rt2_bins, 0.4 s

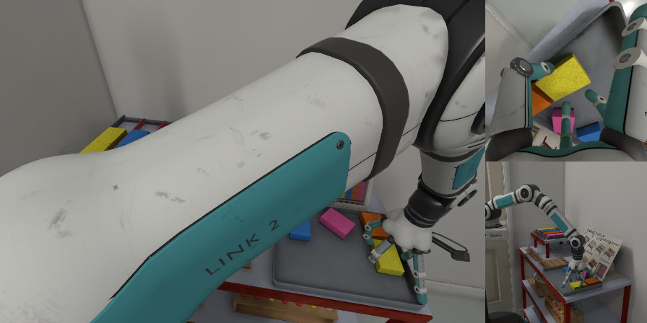R 535 -448 48, 3 1 -100, -11 99 0, 72, tips 0 -44 147, 112 -36 130, 26 36 147, -26 36 147, -113 -36 129. Base. Camera 99 -156 596, 76 20 -62, 29 -96 5

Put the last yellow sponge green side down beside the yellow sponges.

0 128 132 124 128 128 128 138 128 128 128 128 128 128 128 128 128 128 128 128 128 128 128 128 128 128
